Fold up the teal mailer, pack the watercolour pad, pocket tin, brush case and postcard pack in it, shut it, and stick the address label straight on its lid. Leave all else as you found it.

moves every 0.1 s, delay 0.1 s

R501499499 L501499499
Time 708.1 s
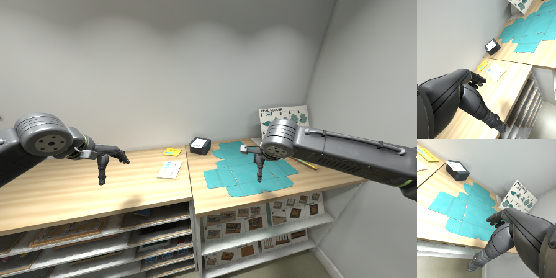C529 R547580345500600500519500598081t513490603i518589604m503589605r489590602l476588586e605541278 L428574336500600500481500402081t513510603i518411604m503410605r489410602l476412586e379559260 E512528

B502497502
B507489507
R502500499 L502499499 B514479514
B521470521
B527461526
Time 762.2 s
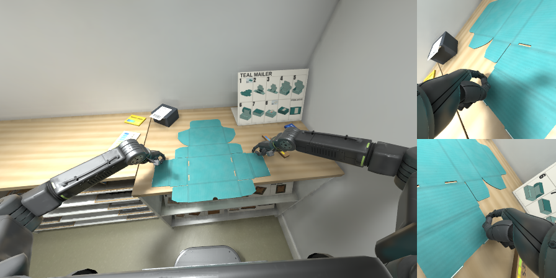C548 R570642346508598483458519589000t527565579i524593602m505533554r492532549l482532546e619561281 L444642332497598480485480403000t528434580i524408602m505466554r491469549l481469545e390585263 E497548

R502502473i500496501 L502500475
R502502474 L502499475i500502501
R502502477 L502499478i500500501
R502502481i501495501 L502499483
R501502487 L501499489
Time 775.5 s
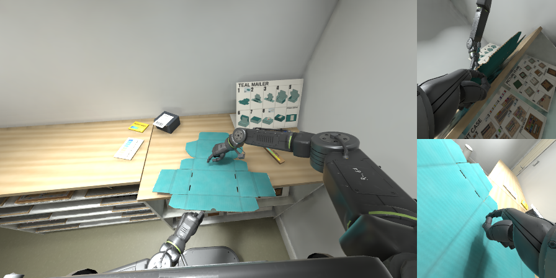C548 R514651353500600499400500498000t527565579i524592602m505533554r492532549l482532546e581575306 L494658285528582550460558429000t528434580i524406602m505466554r492469549l482468545e403611225 E497548

R495499508
Li500499500
hold
hold
Li500501500
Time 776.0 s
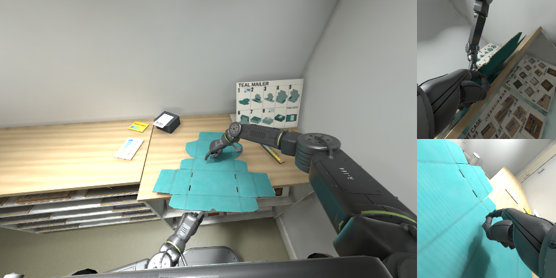C548 R513650355499600499400499493000t527565579i524592602m505533554r492532549l482532546e578577307 L494658285528582550460558429000t528434580i524406602m505466554r492469549l482468545e403611225 E497548

Li499502500
R502502499500501500500
R504505498500503500500 Li500499499
R506510498500505500500 Li500500499
R508513497501506500500
R507514497501506500500
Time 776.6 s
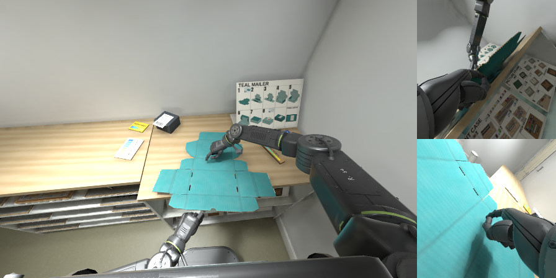C548 R514653355499600499400499497000t527565579i524592602m505533554r492532549l482532546e579578306 L494658285528582550460558429000t528434580i524408602m505466554r492469549l482468545e403611225 E497548

R506513497500505500500 Li500501500
R504511498
R502509499 Li500501501
R501508499
R500507499
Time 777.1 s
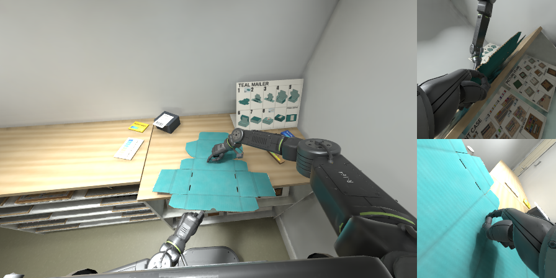C548 R516658355499600499400499502000t527565579i524593602m505533554r492532549l482532546e579581305 L494658285528582550460558429000t528434580i524410602m505466554r492469549l482468545e403611225 E497548

R500506499i500501500 Li501499500
R501506499i500499500 Li501498500
Li501497499
hold
Li500498499
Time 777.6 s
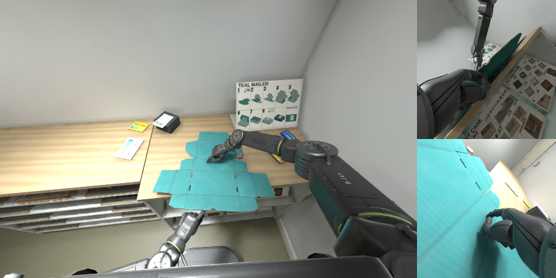C548 R516659355498600499400498502000t527565579i525595601m505533554r492532549l482532546e579582305 L493658285528582550460558429000t528434580i525407602m505466554r492469549l482468545e403611226 E497548

Ri499496501
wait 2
L500496500
Ri499494503 L500492502499500501500
Ri499493503 L500487504i499499500
L499483506i499500500
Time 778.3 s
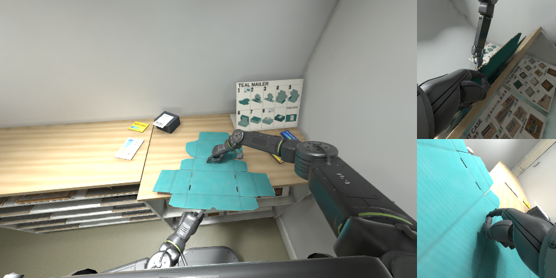C548 R516659355498600499400498502000t527565579i525594601m505533554r492532549l482532546e579582305 L493656286528582550460557428000t528434580i525407602m505466554r492469549l482468545e403610226 E497548

L499481508499500501500
R500503499 L499480509498500501500
L500480509
Ri499493503 L500479508
L500479508498501500500i500499499
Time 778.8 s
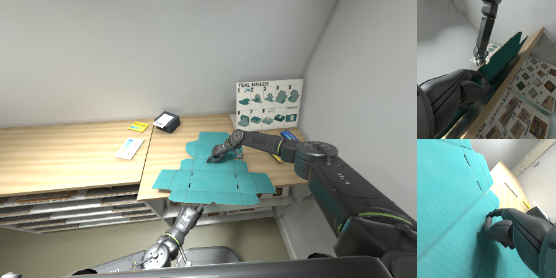C548 R516659355497600499400498502000t527565579i525594601m505533554r492532549l482532546e579582305 L493647289527583548459555427000t528434580i524408602m505466554r492469549l482468545e401609229 E497548

Ri498492503 L500480509e495495514
L500480510498501501500
L500481510i500498499
Ri498491503 L500481510499500501500
L500481511499500501500
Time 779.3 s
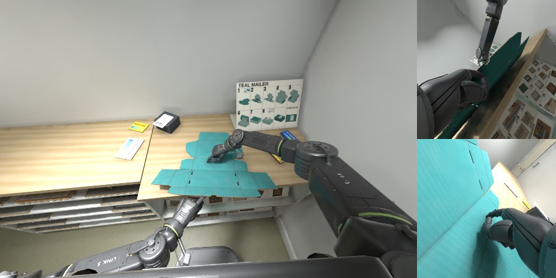C548 R516659355497600499400497502000t527565579i525594601m505533554r492532549l482532546e579582305 L493641293526585546458553426000t528434580i524408602m505466554r492469549l482468545e399608234 E497548

L501481512
Ri498491503 L501482513499500501500i500499500
L501484512i500499500
Ri498490503 L501488510499501500500
L501492506i500498499
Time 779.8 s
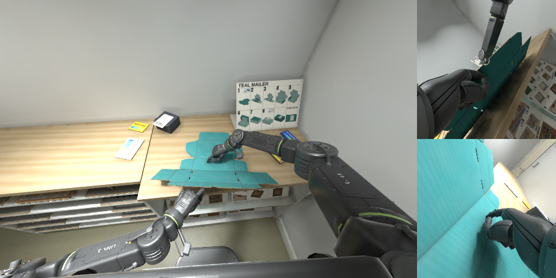C548 R516659355497600499400497502000t527565579i524593602m505533554r492532549l482532546e579582305 L493634298526586545457551426000t528434580i524409602m505466554r492469549l482468545e399607239 E497548

L500496503
Ri498490503 L500498501500500500500
Li500497499
Ri498490503
Li500497499
L500498501i500496499
L500496504
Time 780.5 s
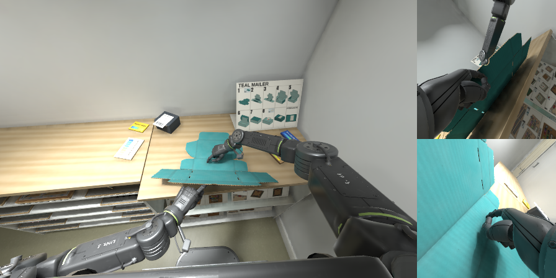C548 R516659355497600499400497502000t527565579i524593602m505533554r492532549l482532546e579582305 L493633298526586544457551426000t528434580i524408602m505466554r492469549l482468545e399607241 E497548

Ri498489503 L500493507
L500490510499500501500i499497498
L501488513i499496498
L501487515i499497498
L501487516499500500500
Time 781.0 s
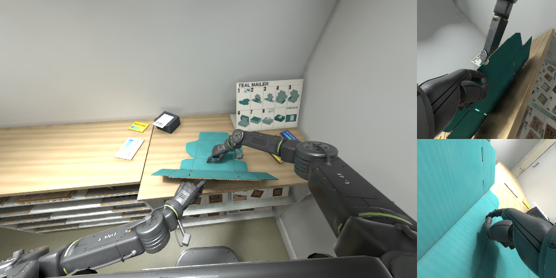C548 R516659355497600499400497502000t527565579i524593602m505533554r492532549l482532546e579582305 L493630303525587543456550425000t528434580i524407601m505466554r492469549l482468545e399606245 E497548

L500487517498500500500i500498499e500493520
L500487518498500501500i500498500
L500488518
L501489519499500501500i499499500
Ri498489504 L501489519i499498499
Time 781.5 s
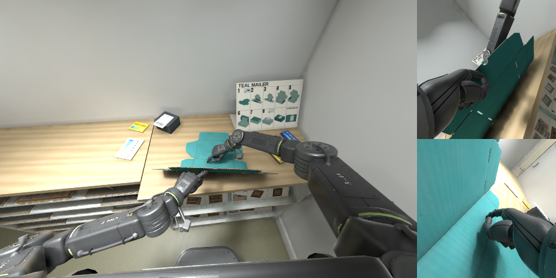C548 R516659355497600499400497502000t527565579i524593602m505533554r492532549l482532546e579582305 L493625310524588541455548424000t528434580i524407602m505466554r492469549l482468545e400604252 E497548

L501489519499501501500i499499499
L501490518i499498499
L501491519
Ri498490503 L501491519499500500500
L501492518498500500500
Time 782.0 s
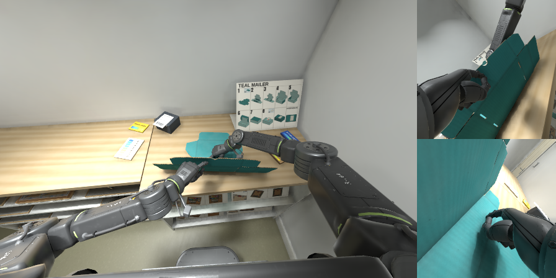C548 R516659355497600499400497502000t527565579i524592602m505533554r492532549l482532546e579582305 L493622317524588540454547424000t528434580i524408602m505466554r492469549l482468545e401602259 E497548

L501494515
L501496511499500501500i500497499
hold
Ri498491502
hold
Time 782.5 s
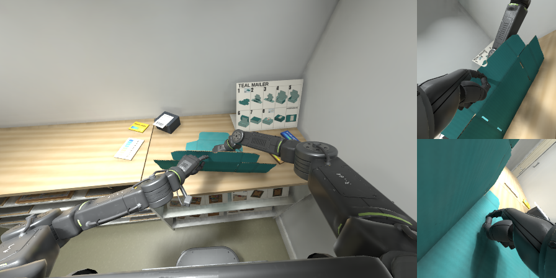C548 R516659355498600499400498502000t527565579i524593602m505533554r492532549l482532546e579582305 L494620321523589539454545424000t528434580i524407602m505466554r492469549l482468545e402601262 E497548

hold
Ri498490502 Li500499499
hold
Ri498489503
Ri498490503 L501500500i500499500
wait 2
L501502497
Ri498489504 L501503493
L501504488501500499500
